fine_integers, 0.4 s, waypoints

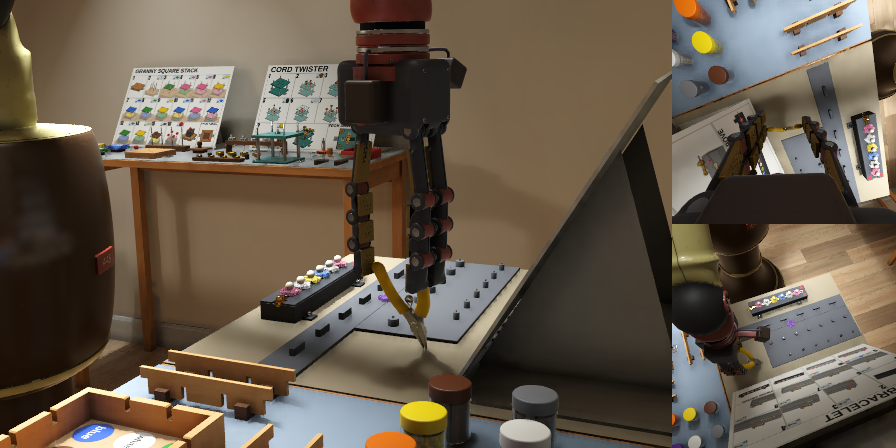R 622 -362 105, 0 1 -100, -79 61 1, 58. Camera 636 -1063 287, -9 97 -21, 100 9 -2
62231,-36201,10472,-13897,28171,99,5823

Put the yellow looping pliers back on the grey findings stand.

60443,-38838,7427,-13910,28189,77,5796
